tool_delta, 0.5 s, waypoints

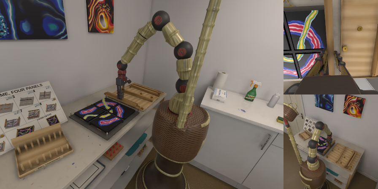R -124 556 1037, 0 100 0, 52 0 86, 23. Base. Camera 1515, 5 45 89, 99 -10 0

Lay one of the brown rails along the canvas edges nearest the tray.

R500500505499500500489 B500500500
